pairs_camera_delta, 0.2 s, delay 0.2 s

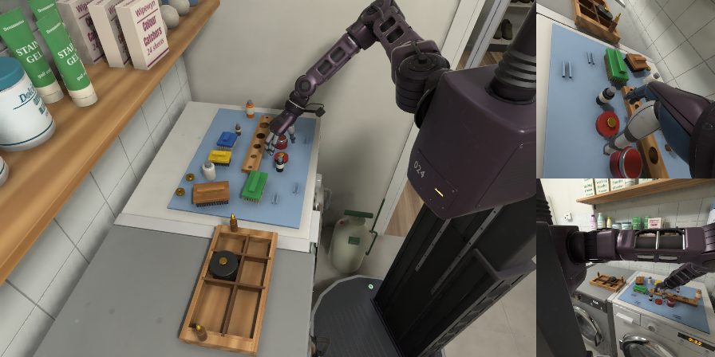R 44 -105 1057, 1 70 72, -82 41 -39, 80, tips 13 -7 104, 20 86 105, 5 86 105, -8 34 55, -18 33 50. Base. Camera 1603, -1 -69 -72

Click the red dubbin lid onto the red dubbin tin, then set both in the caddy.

position x=+0 y=+3 z=+2 rotation rx=+0.1 ry=+0.0 rz=-0.1 grip=+1 thumb thumb_x=+0 thumb_y=+0 thumb_z=+0 index index_x=+0 index_y=+1 index_z=+0 middle middle_x=+0 middle_y=+0 middle_z=+0 ring ring_x=+0 ring_y=+0 ring_z=+0 little little_x=+0 little_y=+0 little_z=+0 | base forward=+0 left=+0 turn_left=+0.0
